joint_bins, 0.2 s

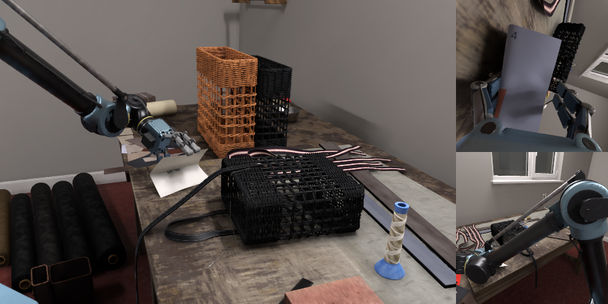R joints -83 23 132 -64 95 2, 554 572 64, 87 -19 -46, 45 -9 89, 100. Camera 1115 -279 496, -42 83 -36, 89 45 1

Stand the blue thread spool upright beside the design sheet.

134 120 116 154 121 127 213
